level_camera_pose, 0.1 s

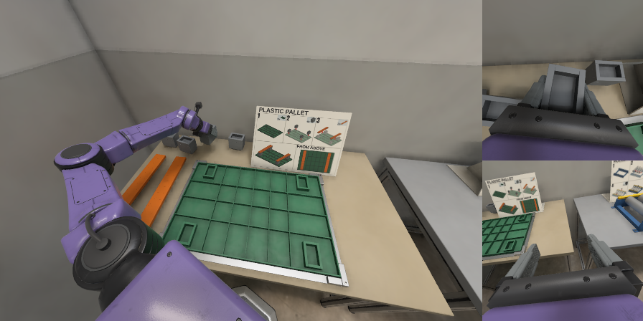R 532 365 -142, 16 39 91, 99 -5 -16, 94. L -166 497 690, 26 75 61, 92 0 -39, 60. Base. Head 34 46. Camera 622, 0 72 70, 100 0 0
R633591215516539591599495484094 L459624422526575561592500461060 B500500500 E500500

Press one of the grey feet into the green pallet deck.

L459624422526575561592500461050
